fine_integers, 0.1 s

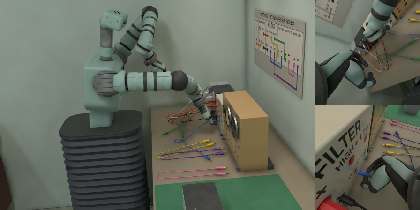R 563 -26 842, 52 30 -80, -5 -92 -38, 2, tips 14 28 90, 15 48 92, 5 37 53. L 295 58 1074, -21 20 -96, -95 -28 15, 11, tips 14 -22 90, 15 -56 92, 6 -36 62. Base. Camera 293 -1737 1562, -1 94 -33, 100 -2 -9
56274,-2583,84219,-26733,2099,-7340,188,1402,2815,8993,1533,4780,9170,515,3746,5292,29458,5785,107405,-24493,18579,4553,1133,1448,-2215,9015,1453,-5603,9170,559,-3613,6203,0,0,0

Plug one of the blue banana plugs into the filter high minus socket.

56546,-2624,84183,-26731,2090,-7341,0,1602,3715,8593,1733,3880,8570,516,3732,5336,29550,5757,107379,-24492,18577,4571,1158,1430,-2147,9065,1450,-5607,9175,561,-3613,6214,8,14,1
